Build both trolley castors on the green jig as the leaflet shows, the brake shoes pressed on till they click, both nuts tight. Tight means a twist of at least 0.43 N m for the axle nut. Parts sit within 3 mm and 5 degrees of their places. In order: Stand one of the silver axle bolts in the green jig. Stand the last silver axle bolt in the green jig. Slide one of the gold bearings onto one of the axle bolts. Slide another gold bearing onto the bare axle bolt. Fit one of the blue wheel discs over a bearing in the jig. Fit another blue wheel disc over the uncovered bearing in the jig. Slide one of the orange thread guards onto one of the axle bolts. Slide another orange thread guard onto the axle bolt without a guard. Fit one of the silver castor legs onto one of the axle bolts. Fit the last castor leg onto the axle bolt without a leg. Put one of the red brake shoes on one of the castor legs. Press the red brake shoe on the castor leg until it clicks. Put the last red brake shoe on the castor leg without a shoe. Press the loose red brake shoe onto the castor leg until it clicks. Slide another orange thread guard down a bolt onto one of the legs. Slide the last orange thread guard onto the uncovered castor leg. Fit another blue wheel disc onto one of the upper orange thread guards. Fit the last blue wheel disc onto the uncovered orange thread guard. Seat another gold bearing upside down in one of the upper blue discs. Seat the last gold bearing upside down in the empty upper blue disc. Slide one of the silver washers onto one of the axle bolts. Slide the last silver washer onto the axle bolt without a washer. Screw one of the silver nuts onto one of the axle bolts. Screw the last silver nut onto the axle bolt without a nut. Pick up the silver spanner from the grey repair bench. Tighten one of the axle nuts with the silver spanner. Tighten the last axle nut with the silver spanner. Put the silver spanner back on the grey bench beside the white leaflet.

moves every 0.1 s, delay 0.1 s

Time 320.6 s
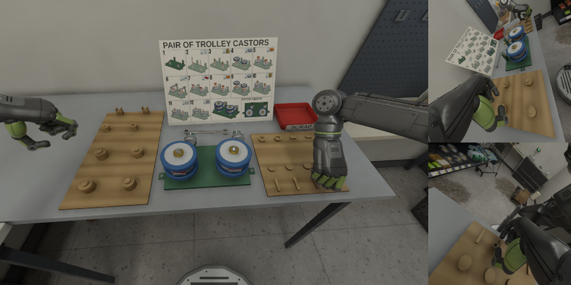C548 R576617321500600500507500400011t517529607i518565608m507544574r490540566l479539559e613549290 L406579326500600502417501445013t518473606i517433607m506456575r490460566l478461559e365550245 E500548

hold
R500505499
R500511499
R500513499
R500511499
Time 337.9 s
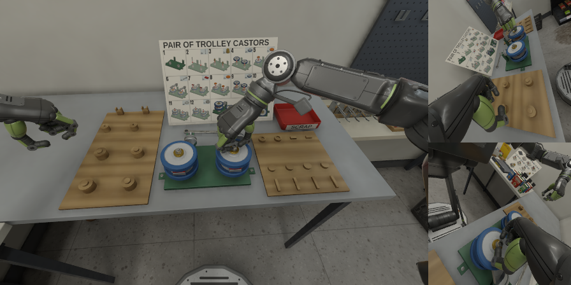C548 R512594332499600499416498446010t518529606i517565607m506543574r490540566l478539560e594547306 L406579326500600502417501445013t518473606i517433607m506456575r490460566l478461559e365550245 E500548

R501499498501441500500
R501498498501441500500e450495516
R501499498501448499500e457483510
R501498499502460498500e467474505
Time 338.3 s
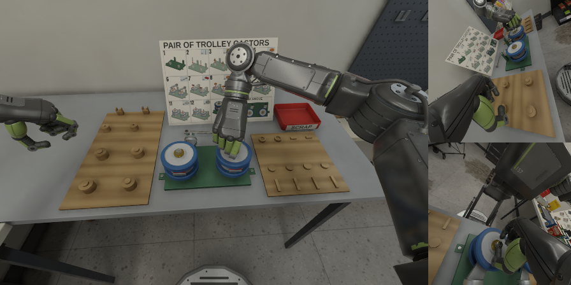C548 R512595331497600498487498401010t518529606i517565607m506543574r490540566l478539560e575549315 L406579325500600502417501445013t518473606i517433607m506456575r490460566l478461559e365550244 E500548

R502498499501474499500t500505500i501495500
hold
R502500500i500495500
R502499500501500499500t500497500i500495500
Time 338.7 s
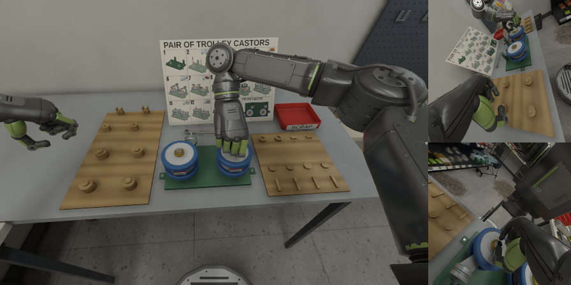C548 R512594331498600498518499402004t518532606i518561608m506543574r490540566l478539560e566543316 L407579325500600502417501445013t518473606i517433607m506456575r490460566l478461559e365550245 E500548

R501499499i500495500
Ri501495500
Rt500499500i500499500
Rt500503499i500499498l500500499
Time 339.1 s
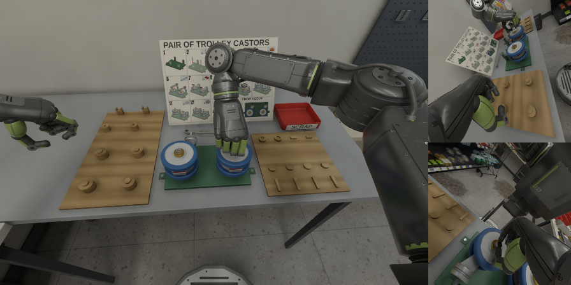C548 R512594331499600499519499402005t518529606i519556608m506543574r490540566l478539560e565542316 L406579325500600502417501445013t518473606i517433607m506456575r490460566l478461559e365550245 E500548

Rt501505498i501497497m500500498r500501498l501500497
Rt501506498i501495497m500500497r500500497
Rt500504498m500500497r500500497l501501497
R501499499500503500500t500504498i501493497m500500497r500500497l501500497e501497499
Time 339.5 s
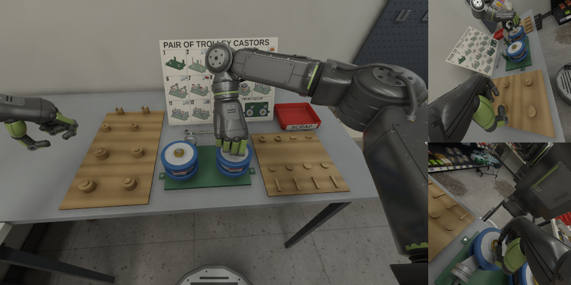C548 R512594331499600499518499402002t518533606i519557607m506543571r490540563l479539557e565542316 L406579325500600502417501445013t518473606i517433607m506456575r490460566l478461559e365550245 E500548

R501500499500514500500t500504498m500500497r500500497l500500498e508497498
R501500499500528500500m500500497r500500497l500500498
R501501500500543501500m500500497r500500497l500500498
R501501500500554501500e542501489
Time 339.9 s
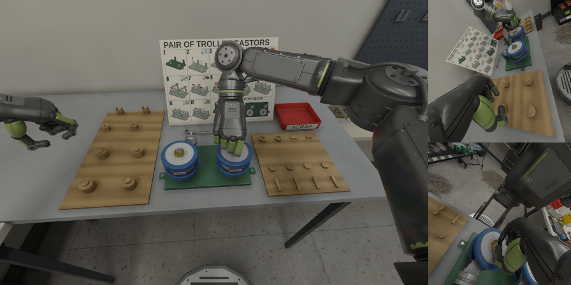C548 R512594332500600499489499401002t518533606i519557608m506543568r490540560l479540554e570542315 L407579325500600502417501445013t518473606i517433607m506456575r490460566l478461559e365550245 E500548

R502501500499558500500m500500497r500501498l500501498
R502500500499559500500e548494479
R501500501500559500500
R502500501501557500500m500501499r499501499l500501499e540485474
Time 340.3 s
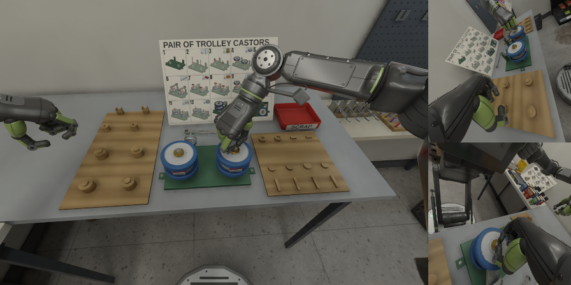C548 R512594332500600499418499443002t518533606i518557608m506543564r490541557l479540552e588541309 L406578326500600502417501445013t518473606i517433607m506456575r490460566l478461559e365550245 E500548

R502499500501551501500
R502499499501546501500e520474479
R501499499501540501500m500501499r500502499l500501500e507465483
R501499499501533501500e498462486
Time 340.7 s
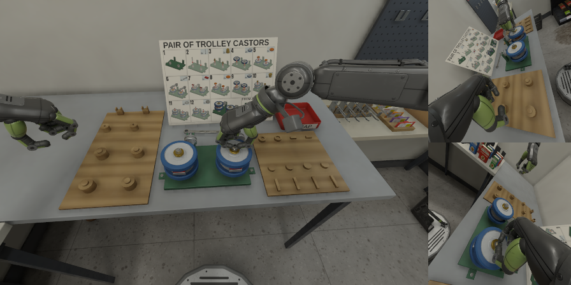C548 R512594333500600499401500513002t518533606i518557608m506544563r490541557l478541551e601533299 L406579326500600502417501445013t518473606i517433607m506456575r490460566l478461559e365550245 E500548

R501499499500529501500
R502499499500527500500
R502499499500527500500e488474495
R502499499500529500500e494492500
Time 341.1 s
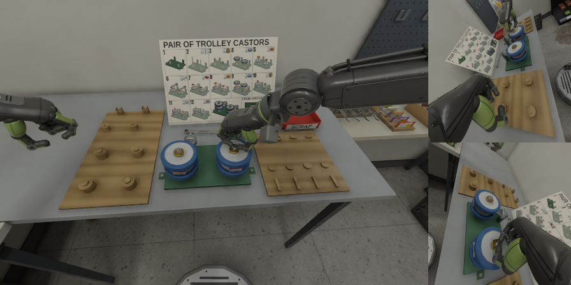C548 R512594333500600499415500553003t518533606i518557608m506545563r490543556l478542551e599517294 L406578326500600502417501445013t518473606i517433607m506456575r490460566l478461559e365550245 E500548

R501499499501530500500e499510507
R501499499501531500500e500520512
R501499500501534501500e494521516
R501500499500543501500
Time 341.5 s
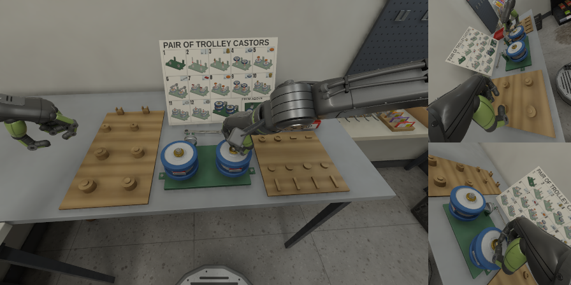C548 R512594333500600500447500585002t518533606i518557608m506545563r490543556l478542551e598519296 L406579326500600502417501445013t518473606i517433607m506456575r490460566l478461559e365550245 E500548

R501500498500551501500
R501500498500556500500
R501500498500558500500e444489519
R501500498500558500500e442488514
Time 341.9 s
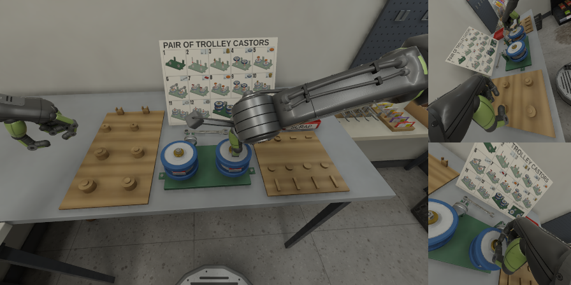C548 R513594332499600500520501598002t518534606i518557608m506545563r490543556l478542551e584520305 L406579326500600502417501445013t518473606i517433607m506456575r490460566l478461559e365550245 E500548

R502500497499559500500
R502500497499559500500e456504510
R501500497499559500500e460503506
R500500497498559500500e463497501
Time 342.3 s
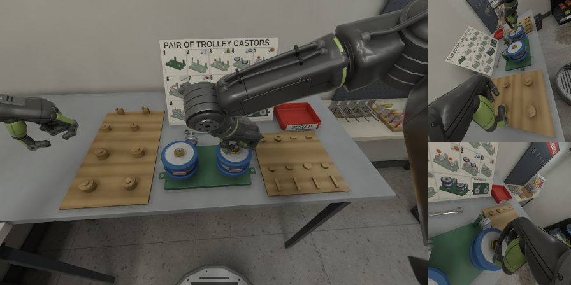C548 R513594332499600501588501548002t518534606i518557608m506545563r490543556l478542551e564518310 L407579326500600502417501445013t518473606i517433607m506456575r490460566l478461559e365550245 E500548

R500500497498556500500e463485493
R500500498499545500500e459471483
R499499499500532501500t499502499i501494497e461470479
R500499500500517501500t500501499i500498499e476483487
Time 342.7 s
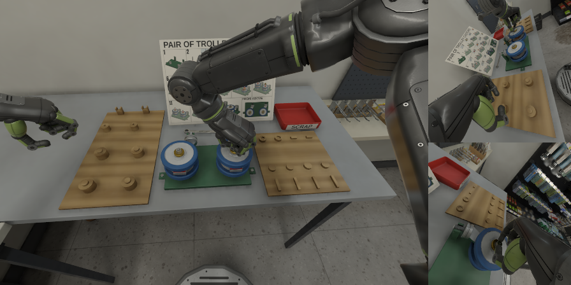C548 R513594331500600500597500477002t518533606i518557608m506545563r490543556l478542551e548512307 L407578326500600502417501445013t518473606i517433607m506456575r490460566l478461559e365550245 E500548

R501499500500506501500t500499500i500501500
Rt501496500i500504500
Rt500494500i499507500m500500501
Rt500494500i499507499m500499505r500500503l500500503
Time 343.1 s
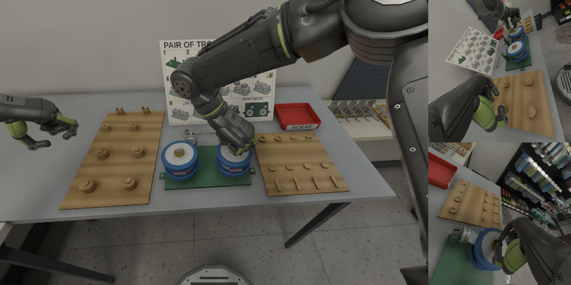C548 R513595332499600500594501467007t518531606i518560608m506545563r490543556l478542551e542508304 L407579326500600502417501445013t518473606i517433607m506456575r490460566l478461559e365550245 E500548

Rt499499500i499504499m500498507r500499504l501498505
Rt500501500m500499507r500498507l501497506
R500499499500497500500t500502500m500500506r500499504
R501499499500487500500r500500503l500500502e508505504
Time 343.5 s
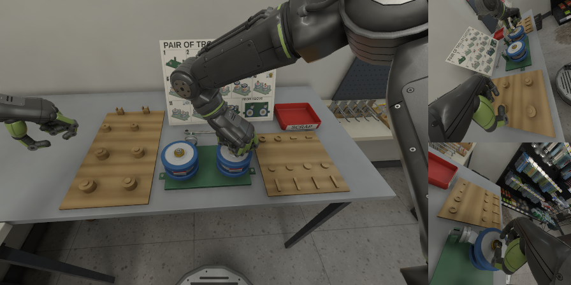C548 R513595332499600500595501467011t518528606i517565607m506543571r490541562l479540557e542508304 L407579326500600502417501445013t518473606i517433607m506456575r490460566l478461559e365550245 E500548

R502499499500473500500r500500502l500500502e520511509
R503500500500458500500m500500501e526508508
R502499500501448500500
R501499500501443500500i500499500m500500501r500499501e528496498
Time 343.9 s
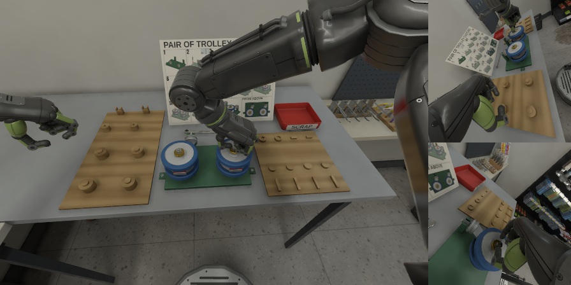C548 R513595332499600499599501515010t518529606i517566607m506543573r490541564l478539559e550510306 L407579326500600502417501445013t518473606i517433607m506456575r490460566l478461559e365550245 E500548

R501499500501442500500e538502499
R501499500501442500500r500499501e548512501
R501499501501442500500
R501499501501442500500
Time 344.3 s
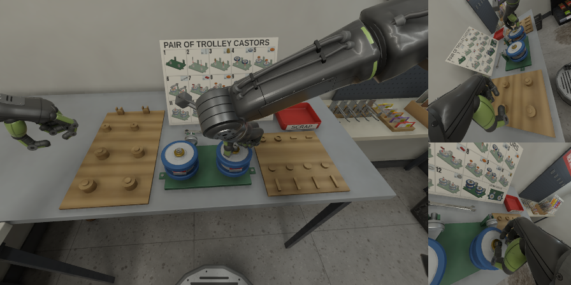C548 R513594332499600499552501586010t518529606i518565608m506543574r490540566l478539559e566511306 L407578326500600502417501445013t518473606i517433607m506456575r490460566l478461559e365550245 E500548

R500498501501443499500e553508485
R500499500500445499500
R501499500500447500500e544511481
R501499501500455501500
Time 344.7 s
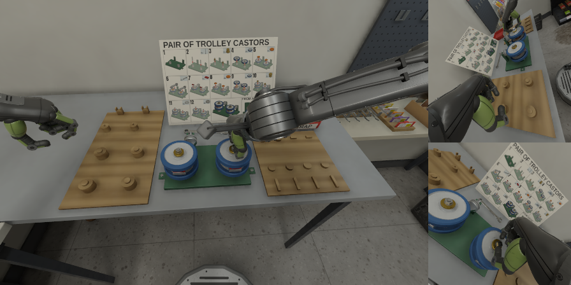C548 R512594332500600499470501595010t518529606i518565608m506543574r490540566l478539559e588515300 L406578326500600502417501445013t518473606i517433607m506456575r490460566l478461559e365550245 E500548

R501499501500464501500
R501500500499468500500
R501499500499469500500
R501498501500469501500e511519501
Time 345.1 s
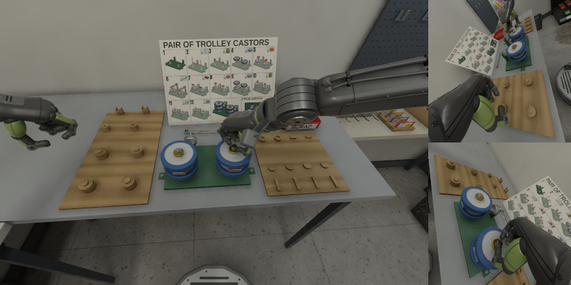C548 R512594332500600499425501566010t518529606i518565608m506543574r490540566l478539559e598518295 L406579326500600502417501445013t518473606i517433607m506456575r490460566l478461559e365550245 E500548

R500499500500469501500e514536506
R501500499500469500500e511545509
R501500499500465500500e504549512
R501500498500458500500e492548517
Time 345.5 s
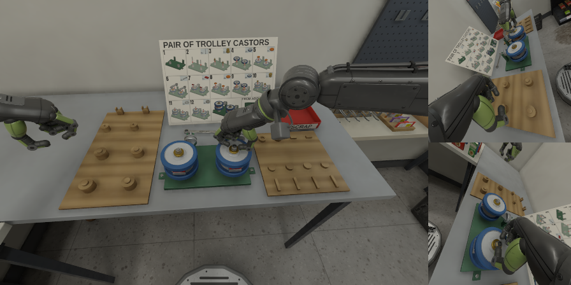C548 R512594333500600499403500525010t518529606i518565608m506543574r490540566l478539559e603531297 L406578326500600502417501445013t518473606i517433607m506456575r490460566l478461559e365550245 E500548

R500500498500453500500
R500500498500448501500
R499500497500443501500
R499500497500441501500e453508525
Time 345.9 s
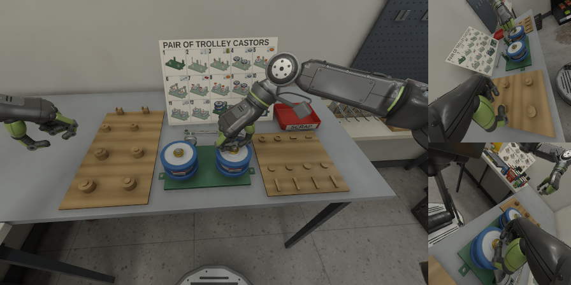C548 R512594332499600499411499455010t518529606i518565608m506543574r490540566l478539559e596547305 L406579326500600502417501445013t518473606i517433607m506456575r490460566l478461559e365550245 E500548

R500500497501441500500
R501499498502442500500e449496519
R501499498501444499500e451488514
R502498499501453499500e461478508
